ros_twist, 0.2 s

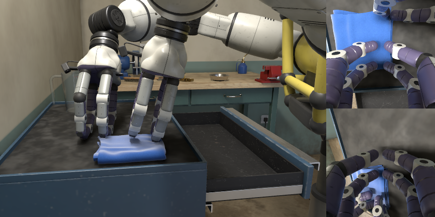R 709 228 993, -4 54 -84, 14 -83 -54, 8, tips 29 -16 234, 29 17 235, -29 16 234, -29 -17 234. L 569 225 1003, 25 7 -97, 23 -97 -1, 13, tips 30 20 234, 29 -19 234, -29 -20 234, -29 20 234. Camera 404 945 1242, 16 -96 -24, -99 -16 0

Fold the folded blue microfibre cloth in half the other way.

right_twist: {linear: {x: 0.002, y: 0.002, z: 0.012}, angular: {x: 0.00, y: 0.00, z: 0.00}}
right_gripper: {position: 0.008}
right_thumb: {thumb_x: 0.000, thumb_y: 0.000, thumb_z: 0.000}
right_index: {index_x: 0.000, index_y: 0.000, index_z: 0.000}
right_middle: {middle_x: 0.000, middle_y: 0.000, middle_z: 0.000}
right_ring: {ring_x: 0.000, ring_y: 0.000, ring_z: 0.000}
left_twist: {linear: {x: -0.001, y: 0.005, z: 0.060}, angular: {x: 0.00, y: 0.00, z: 0.00}}
left_gripper: {position: 0.022}
left_thumb: {thumb_x: 0.000, thumb_y: 0.034, thumb_z: 0.000}
left_index: {index_x: 0.000, index_y: -0.033, index_z: -0.001}
left_middle: {middle_x: 0.000, middle_y: -0.035, middle_z: 0.000}
left_ring: {ring_x: 0.000, ring_y: 0.035, ring_z: 0.000}
